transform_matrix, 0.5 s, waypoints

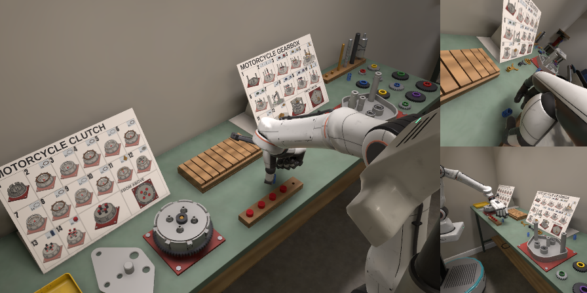R 608 -25 881, 0 0 -100, 68 -73 0, 23, tips 24 35 155, 24 98 156, 9 62 105, -14 57 93, -31 55 85. Base. Camera -196 434 1727, 74 -25 -63, -33 -95 -1
matrix: 0.732 0.681 0.005 0.608 0.681 -0.732 -0.001 -0.025 0.003 0.004 -1.000 0.881; gripper: 0.023; thumb: 0.024 0.035 0.155; index: 0.024 0.098 0.156; middle: 0.009 0.062 0.105; ring: -0.014 0.057 0.093; little: -0.031 0.055 0.085
base: 0.000 0.000 0.000

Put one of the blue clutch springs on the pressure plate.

matrix: 0.725 0.688 0.005 0.608 0.688 -0.725 -0.002 -0.024 0.002 0.005 -1.000 0.856; gripper: 0.017; thumb: 0.024 0.038 0.155; index: 0.024 0.093 0.157; ring: -0.014 0.057 0.094; little: -0.030 0.055 0.085
